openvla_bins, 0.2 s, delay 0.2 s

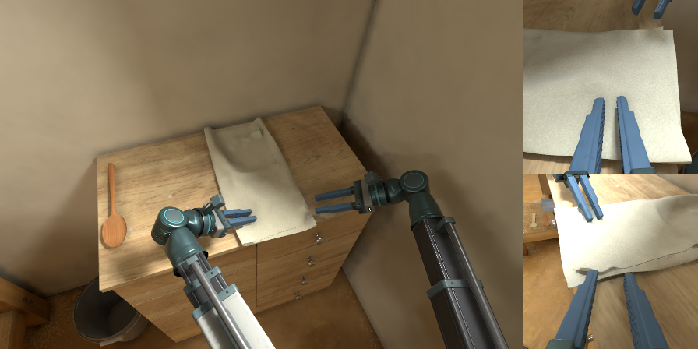R 159 81 833, -89 21 40, 9 -78 61, 30. L -33 113 833, 71 0 70, 51 68 -52, 14. Camera 1624, 1 -61 -79

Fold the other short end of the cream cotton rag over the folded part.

128 126 127 129 127 129 96 128 128 128 128 128 128 44
